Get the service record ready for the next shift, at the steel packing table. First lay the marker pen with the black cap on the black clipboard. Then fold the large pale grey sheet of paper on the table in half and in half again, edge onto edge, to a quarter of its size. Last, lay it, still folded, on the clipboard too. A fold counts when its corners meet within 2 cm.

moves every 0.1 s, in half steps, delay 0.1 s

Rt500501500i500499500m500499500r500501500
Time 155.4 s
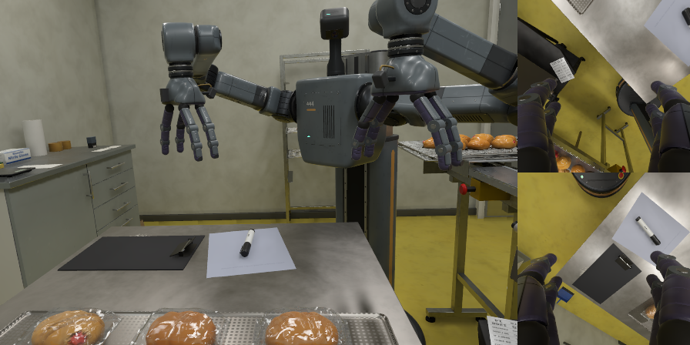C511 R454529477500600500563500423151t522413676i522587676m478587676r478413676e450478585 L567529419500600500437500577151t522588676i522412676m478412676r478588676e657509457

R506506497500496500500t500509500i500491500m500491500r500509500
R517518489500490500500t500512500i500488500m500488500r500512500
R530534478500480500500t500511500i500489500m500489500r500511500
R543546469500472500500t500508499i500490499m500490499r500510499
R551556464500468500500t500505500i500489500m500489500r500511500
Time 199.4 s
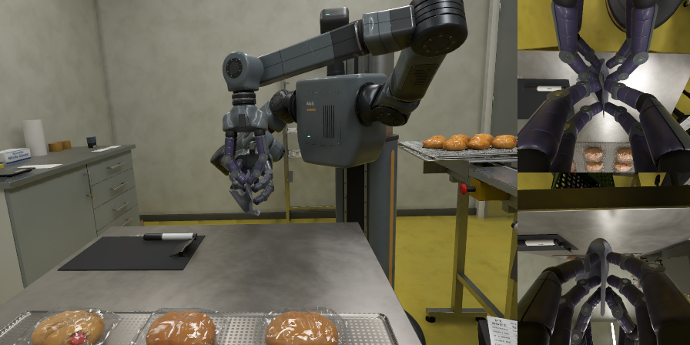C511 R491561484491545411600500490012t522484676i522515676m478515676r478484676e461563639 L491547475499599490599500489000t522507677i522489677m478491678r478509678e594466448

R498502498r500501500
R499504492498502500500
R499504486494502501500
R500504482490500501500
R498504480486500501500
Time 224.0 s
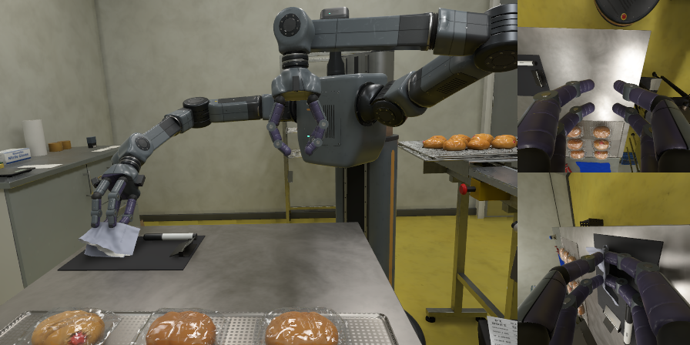C511 R403570463492557418506582557000t523492676i522510677m478509677r478491677e439511616 L521528456499599489600500490030t522525676i522475676m478475675r478525675e628476448

R500526502r500533481
R500514500t500515492i500475487m500476487r500524487
Rt500501497i500493495m500494495r500506495
Rt500492499i500506498m500507498r500493498
Rt499491500i500508499m500509499r500491499
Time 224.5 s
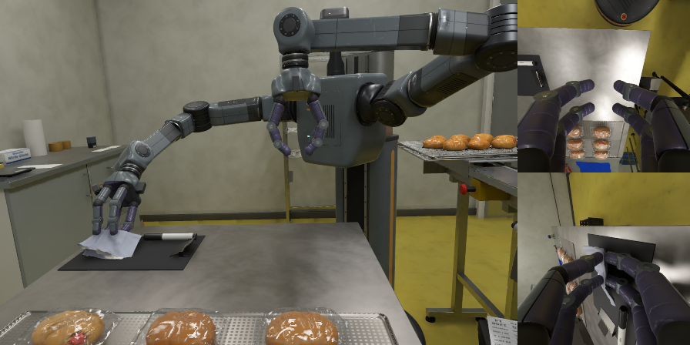C511 R403574463492557418506582557000t523490675i522510675m478510675r478490675e439514616 L521528456499599489600500490030t522525676i522475676m478475675r478525675e628476448

Rt499490501i500510500m500510500r500490501
Rt500496501i500506501m500506501r500494501
Ri500502500m500501500r500498500
Rt500501500
Ri500499500m500499500r500501500
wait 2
R501496512
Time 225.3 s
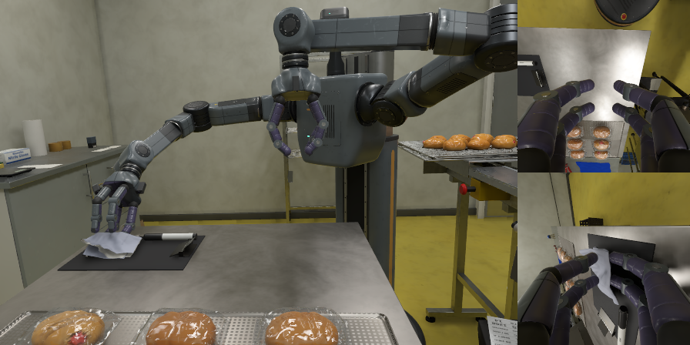C511 R403574463492557418506582557017t522482676i522518676m478518676r478482676e439513616 L521528456499599489600500490030t522525676i522475676m478475675r478525675e628476448

R504492526
R503488532
R503484532502502500500
R504480526
R502478520504500500500
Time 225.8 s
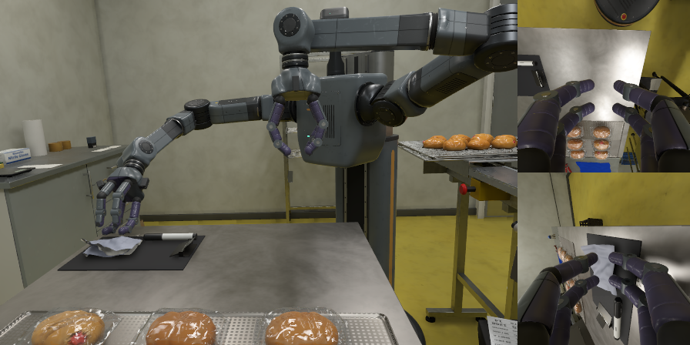C511 R403571470491557419506582557016t522482676i522518676m478518676r478482676e439510624 L521528456499599489600500490030t522525676i522475676m478475675r478525675e628476448

R501488512
R502494502
hold
hold
R500494498503506490500t500496500i500505500m500504500r500495500
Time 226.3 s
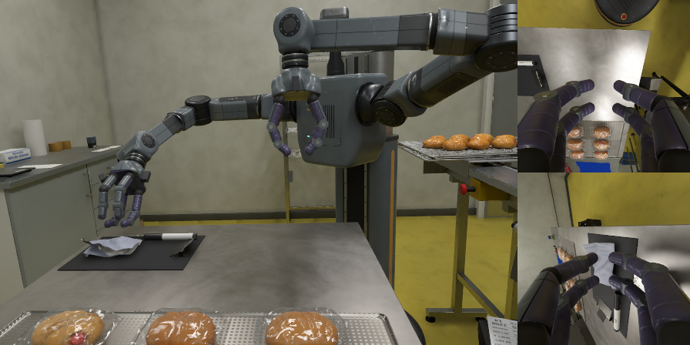C511 R403569472491559420506581559016t522482676i522518676m478518676r478482676e439508625 L521528456499599489600500490030t522525676i522475676m478475675r478525675e628476448

R502486498506514480500t500487500i500513500m500513500r500487500e500468482
R502478496510522471500t500481500i500519500m500519500r500480500e500450474
R502474494515530461500i500516500r500484500e503444468
R505472490518534457500e506440458
R503474488517536459500
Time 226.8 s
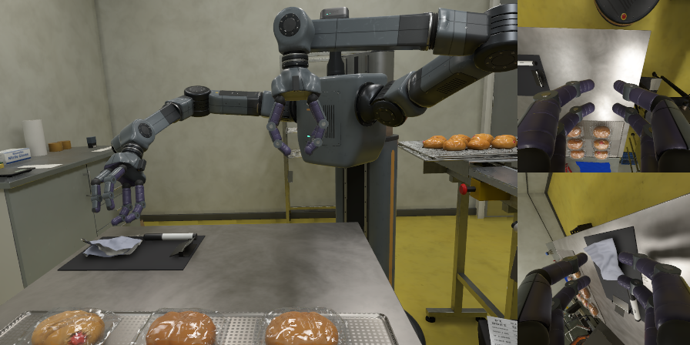C511 R404564471493570428543567561054t522463676i522536676m478536676r478464676e440495617 L521528456499599489600500490030t522525676i522475676m478475675r478525675e628476448

R503478484519538461500
R504486480523540464500
R504488474525542466500e514468425
R505492470525544468500e517482423
R505494470524544472500e517494419
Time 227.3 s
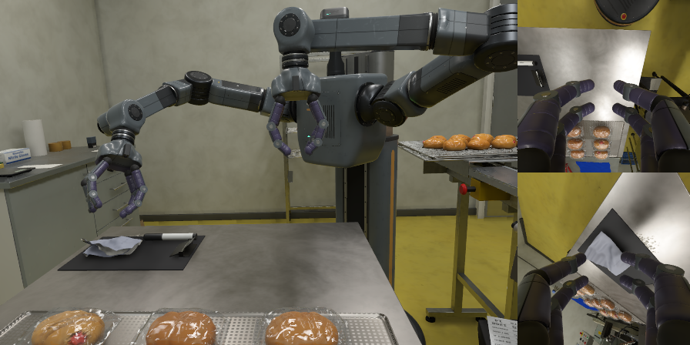C511 R405560466495583445580536548056t522463676i522538676m478537676r478462676e443486604 L521528456499599489600500490030t522525676i522475676m478475675r478525675e628476448

R505496470524544474500e521502417
R507496470526546476500e529502412
R505498470526548478500e534512407
R502506472522546482500e531528414
R500520478519542486500
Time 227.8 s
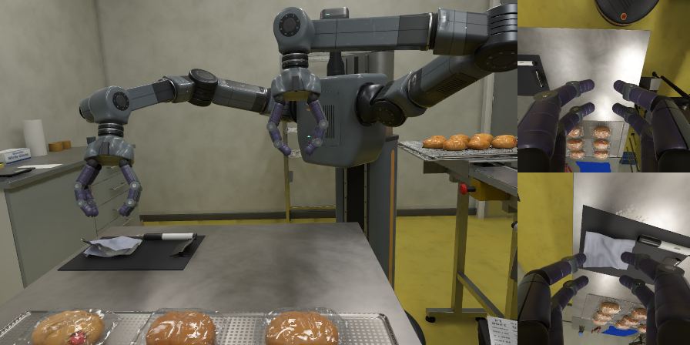C511 R407560458498595470600505508056t522463676i522538676m478537676r478462676e451489575 L521528456499599489600500490030t522525676i522475676m478475675r478525675e628476448

R495526486513532491500
R495524492506520497500
R498514496504510498500
R500504500502504500500
hold
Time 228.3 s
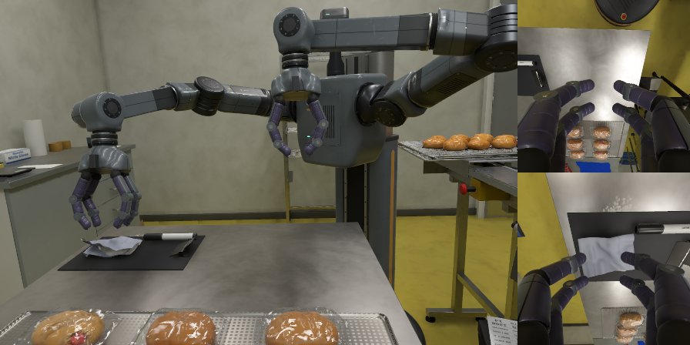C511 R406565456499597478600499491056t522463676i522538676m478537676r478462676e456495565 L521528456499599489600500490030t522525676i522475676m478475675r478525675e628476448

hold
R500500498496490498500t500496500i500504500m500504500r500496500
R502498496492478495500t500495500i500505500m500505500r500495500
R502498494486464495500m500505500
R503498490482456494500
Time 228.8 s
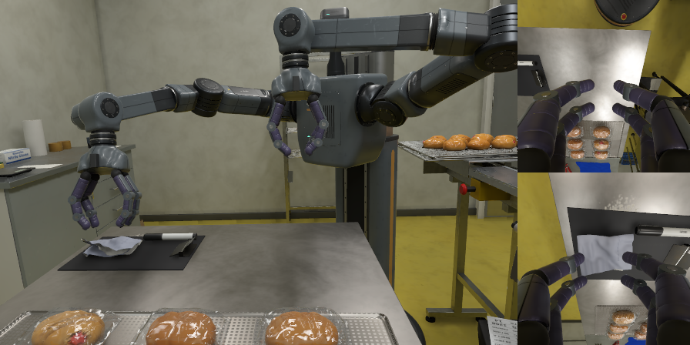C511 R407565455505596472600497507064t522458676i522542676m478541676r478459676e454497567 L521528456499599489600500490030t522525676i522475676m478475675r478525675e628476448

R503500490478452494500
R505500490476452496500
R503504492478458498500
R503512492482468498500
R504524494488482499500
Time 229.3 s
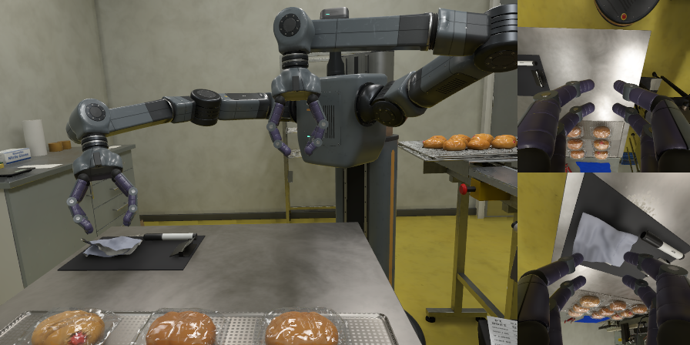C511 R408566452522589460588499547065t522458676i522542676m478542676r478458676e454506567 L521528456499599489600500490030t522525676i522475676m478475675r478525675e629476448

R502534496
R500536500
R500532500500500500500
R500524502
R500516500
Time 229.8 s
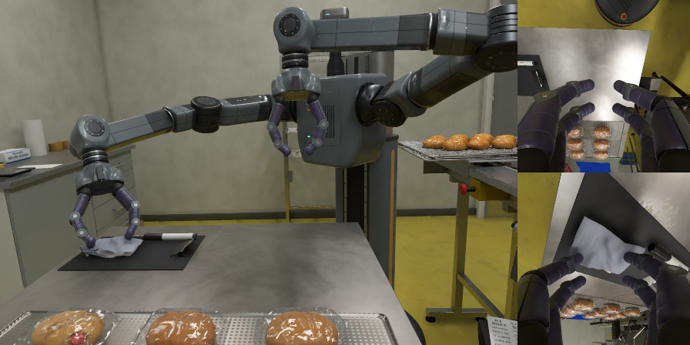C511 R409574452523588459587500549065t522458676i522542676m478542676r478458676e454511567 L521528456499599489600500490030t522525676i522475676m478475675r478525675e628476448

R500512500
R500512500
R500510502
hold
hold
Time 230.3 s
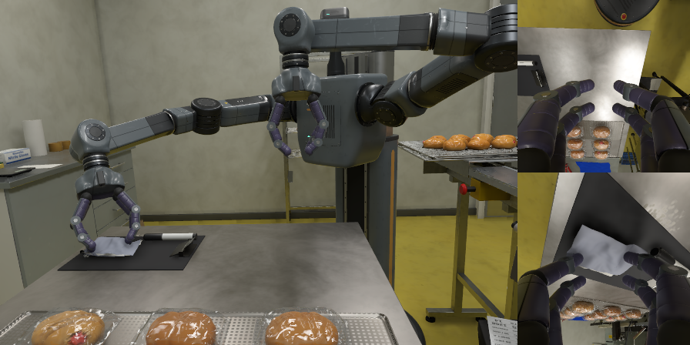C511 R408576452523588458587500549065t522458676i522542676m478542676r478458676e454512567 L521528456499599489600500490030t522525676i522475676m478475675r478525675e628476448

Rt501499500
Rt501504500i500496500m500496500r500504500
Ri500495500m500495500r500505500
Rt500509498i500488498m500488498r500512498
Rt500514497i500480496m500482496r500519496
R500504500t500515497i500480496m500482496r500518496
Rt500510499i500487498m500489498r500511498
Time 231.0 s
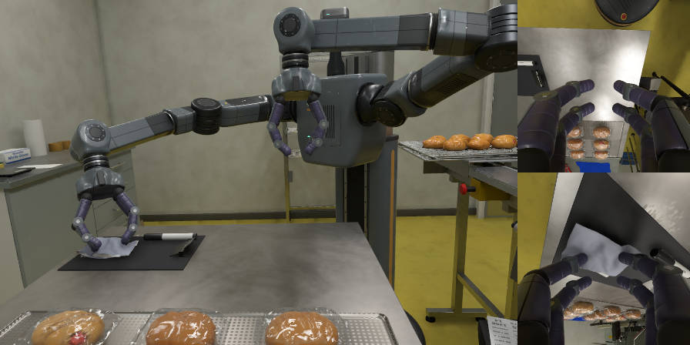C511 R408576452523588459587500549043t522468674i522530674m478528673r478472673e454512567 L521528456499599489600500490030t522525676i522475676m478475675r478525675e628476448

Ri500494500m500497501r500503501
Rt500503501i500497501m500501502r500498502
Ri500499501m500503502r500497502
Rt500501501i500500501m500503502r500497502
hold
R500502500t500498500i500503501m500505501r500495501
R500500500t500492500i500510501m500511501r500489501
Rt500488500i500514501m500515501r500485501
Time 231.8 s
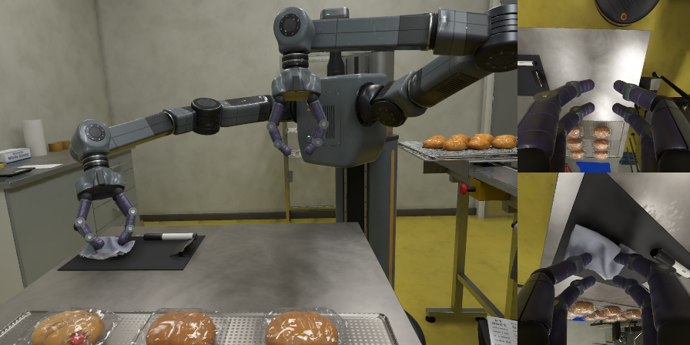C511 R408576452523588459587500549036t522471675i522527675m478526675r478474675e454512566 L521528456499599489600500490030t522525676i522475676m478475675r478525675e628476448

Rt500489501i500513501r500487501
Rt500491500i500511500
Rt500493501i500509501m500503500
Ri500507500
hold
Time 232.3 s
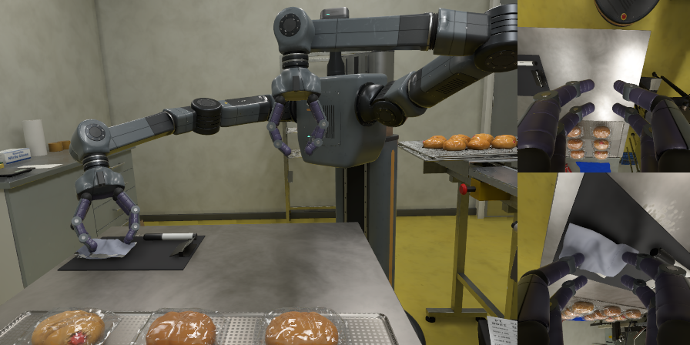C511 R408576452523588459587500549062t522459676i522540676m478540676r478460676e454512566 L521528456499599489600500490030t522525676i522475676m478475675r478525675e628476448

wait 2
Rt500500499i500501501m500498500r500502500
R500494500t500505499i500494500m500493499r500507499
R500482500t500508499i500489499m500488498r500512498
R500470500t500508499i500488498m500489498r500511498
R502460500i500492499
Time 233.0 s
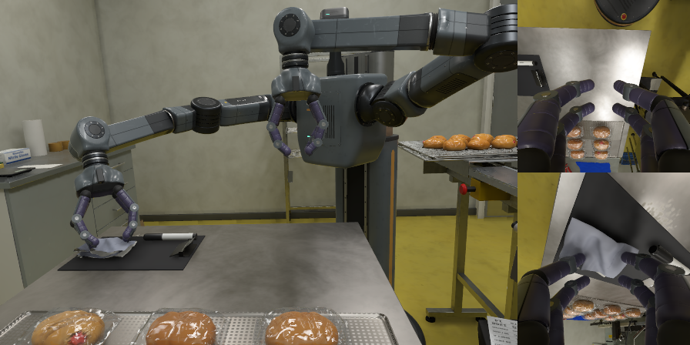C511 R408572452523588459587500549050t522465675i522534675m478530674r478469675e454510567 L521528456499599489600500490030t522525676i522475676m478475675r478525675e628476448

R500454500t500495501i500507501m500510501r500490501
R500456500m500512502
R502466500
R500482500
hold
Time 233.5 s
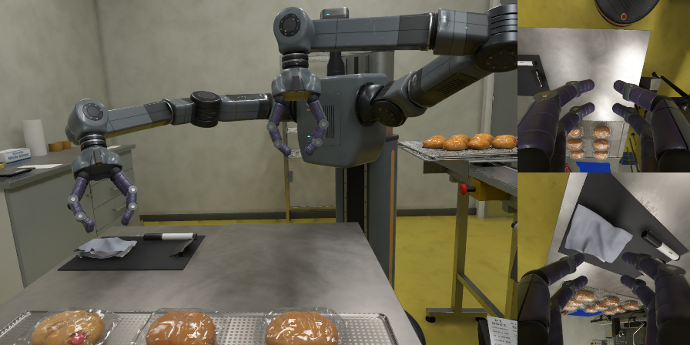C511 R408563452523588459587500549061t522460676i522540676m478540676r478460676e453505567 L521528456499599489600500490030t522525676i522475676m478475675r478525675e628476448

hold
hold
hold
L485508493502504504500
L465518485503508508500
L446530477503512512500
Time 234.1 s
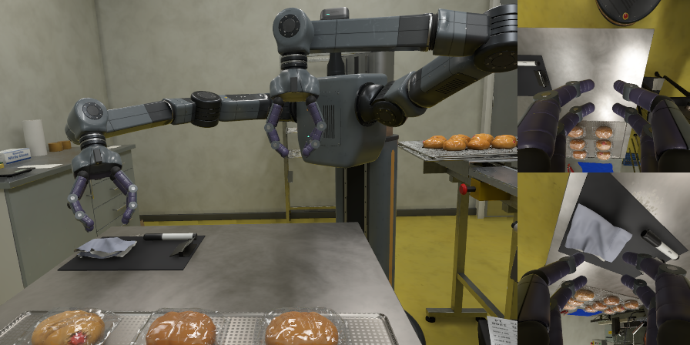C511 R409563452523588459587500549061t522460676i522540676m478540676r478460676e454506567 L517530455495599490599503487030t522525676i522475676m478475675r478525675e627476447

L426540470502518518500
L417544465504520522500
L413546463504522524500e473518486
L413548461502522526500e471522486
L411548460500520526500
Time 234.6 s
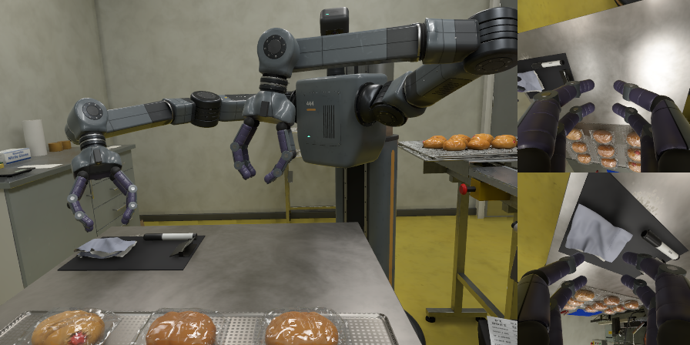C511 R408563452523588459587500549061t522460676i522540676m478540676r478460676e454506567 L494542445475597496592522469030t522525676i522475676m478475675r478525675e619478444

L411548462498520526500e464500493
L411548464498522526500e460488499
L411546462498520528500e456486500
L411548460496520528500e450490500
L411550460496520528500e442496499
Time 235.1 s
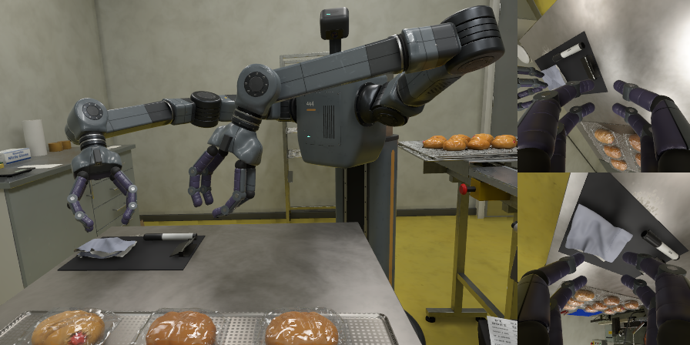C511 R408563452523588459587500549061t522460676i522540676m478540676r478460676e454506567 L471554436456590501579540453030t522525676i522475676m478475675r478525675e608477443

L411548460496518528500e440508497
L415546463494516528500
L423542465494514526500
L440534473494512520500e458534494
L459522483495508516500e466512501
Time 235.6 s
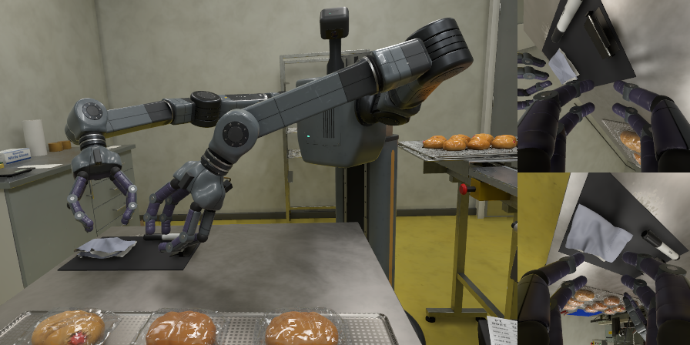C511 R408563452523588459587500549061t522460676i522540676m478540676r478460676e453505567 L447567426437578506560553440030t522525676i522475676m478475675r478525675e591482442

L479508492e482500502
Le494498501
hold
hold
R499500494502508502500t500496500i500504500m500504500r500496500
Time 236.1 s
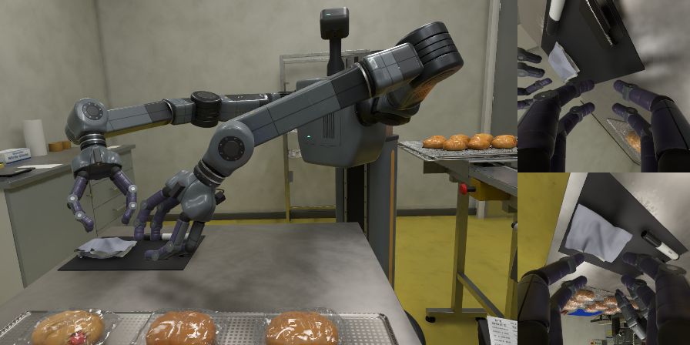C511 R408563452523588459587500549061t522460676i522540676m478540676r478460676e454506567 L443569424434575507555555437030t522525676i522475676m478475675r478525675e587483442

R497502490504520502500t500494500i500506500m500506500r500494500
R494502481504532500500t500494500m500506500
R490504475504542500500
R490504471502546502500
R490504471500548502500
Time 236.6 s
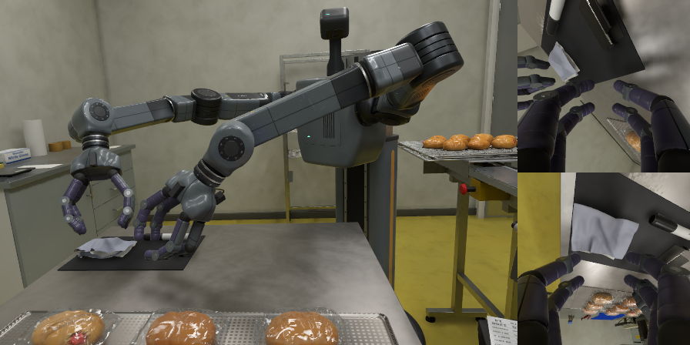C511 R406564446508590456598500519073t522454676i522546676m478546676r478454676e454503567 L443569424434575506555555437030t522525676i522475676m478475675r478525675e587483442

R490506473500550502500
R490506473498548502500
R492510477496542502500e507484493
R492514481494532499500e506488495
R497522490496516500500e502504494
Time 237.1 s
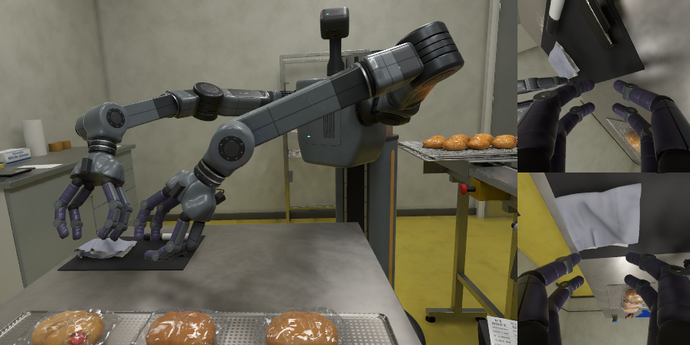C511 R403566440490589455598501480073t522453676i522546676m478546676r478454676e455499565 L443568424434574506555555437030t522525676i522475676m478475675r478525675e587483442

R498530498e500514498
R498520502
hold
hold
hold
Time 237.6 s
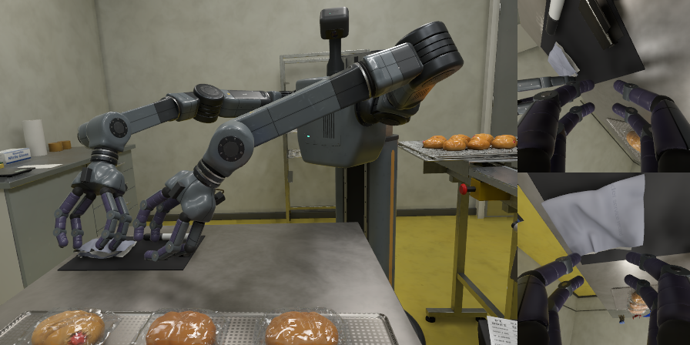C511 R402571439488588454597500476073t522453676i522546676m478546676r478454676e456501564 L443569424434575507555555437030t522525676i522475676m478475675r478525675e587483442

R500508500500502502500
R500516500502502504500
R502520500502502504500
R502518500502500504500
R502514502
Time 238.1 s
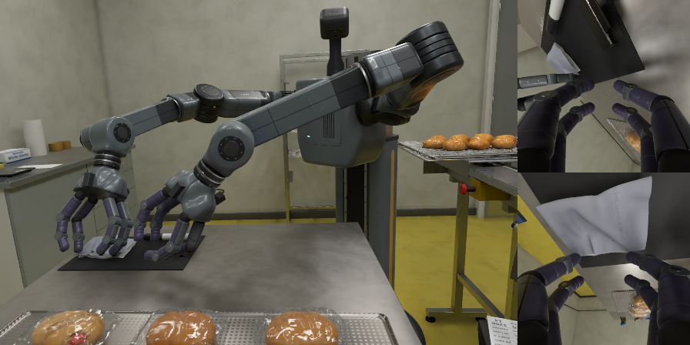C511 R402575439485588455597503475073t522453676i522546676m478546676r478454676e456501564 L443568424434575506555555437030t522525676i522475676m478475675r478525675e587483442

R502510500
R500508500
R500508500
R500508500500500500500
hold
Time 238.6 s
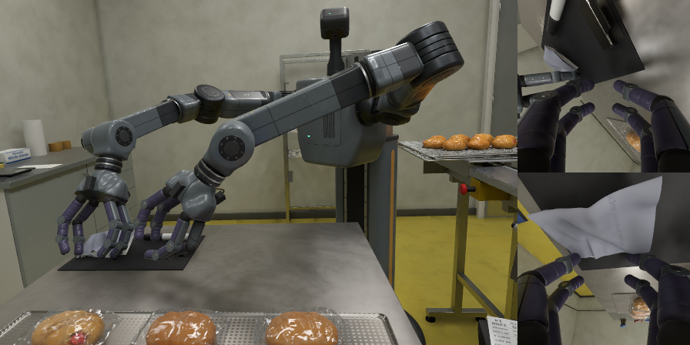C511 R402576439485588455597504475074t522453676i522546675m478546676r478454676e456502564 L443568424434574506555555437030t522525676i522475676m478475675r478525675e587483442

Rt500501500i500501501
hold
R500504500
R500494498500500498500
R500480496498500496500t500504500i500496500m500496500r500504500
R508468499498500496500t500505500m500495500r500505500
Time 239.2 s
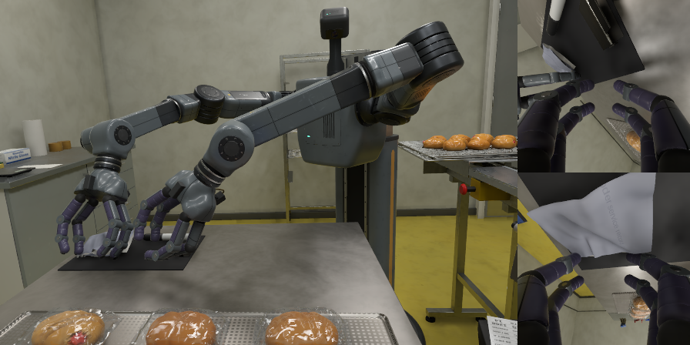C511 R403574438487588455597502475073t522454676i522546676m478546676r478454676e456502564 L443569424434575507555555437030t522525676i522475676m478475675r478525675e587483442

R518466506t500505500i500495500m500495500
R533476511498500498500t500504500i500495500m500495500r500505500
R543488516t500505499i500492499m500493499r500507499
R543494518t500502500i500497500m500498500r500502500
R537494515t500505499i500494499m500494499r500506499
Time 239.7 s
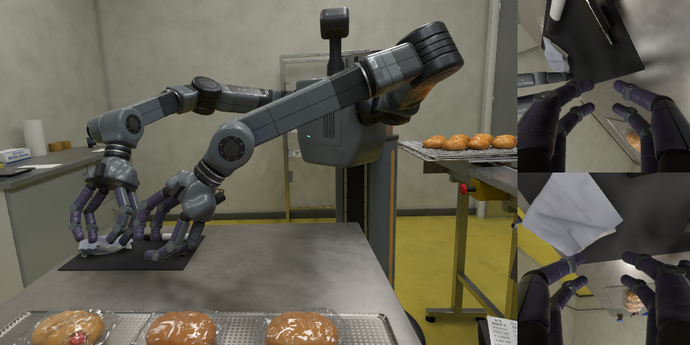C511 R410568441488588454597500474058t522461676i522538676m478538676r478462675e453494570 L443568424434575507555555437030t522525676i522475676m478475675r478525675e587483442

R523496508t500499500i500502500m500501500r500498500
hold
Rr500497501
hold
R500500502502498500500
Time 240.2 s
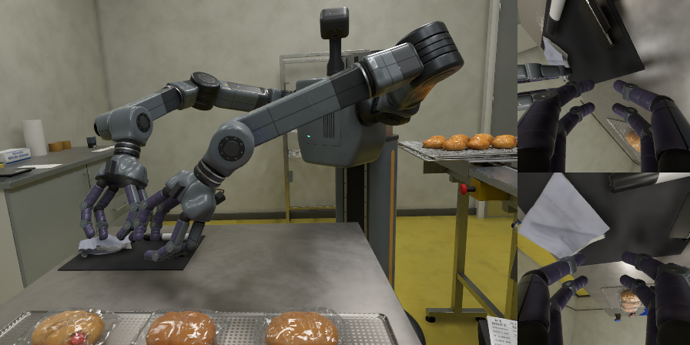C511 R414568442488588454597500475059t522461675i522539675m478538675r478461676e452490573 L443569424434575507555555437030t522525676i522475676m478475675r478525675e587483442

R499500508502490500500
R499500514502480498500
R498502524502466496500
R499504532500456496500
R497504532498454496500
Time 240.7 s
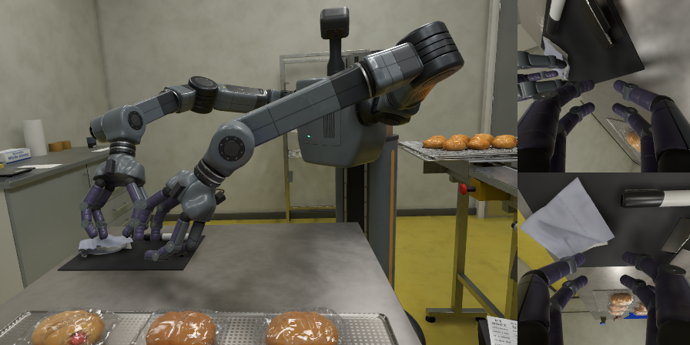C511 R415568447501589454600499499059t522461675i522539675m478538675r478461676e449495577 L443569424434575507555555437030t522525676i522475676m478475675r478525675e587483442

R500504528498458496500
R500512520498470498500
R501518510500484500500
R500522504500494500500
R502524500
